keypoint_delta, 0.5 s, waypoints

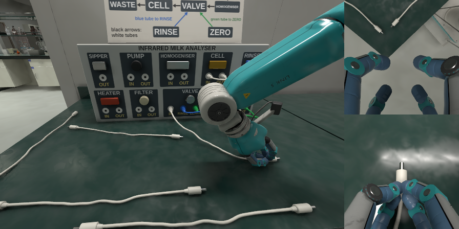R 239 257 283, 71 71 5, -44 50 -75, 2, tips 0 -6 123, 7 0 124, 0 10 123, -11 0 124. L -319 -56 137, 0 100 0, 100 0 8, 40, tips 0 27 123, 27 0 123, 0 -27 123, -27 0 123. Base. Head -5 26. Camera 275, 0 44 90, 100 0 0

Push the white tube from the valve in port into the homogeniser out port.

R497482503497503493501498500t500507496i488500494m500490495r510500495 L500500501505500500496500499t500500500i500500500m500500500r500500500 E499500
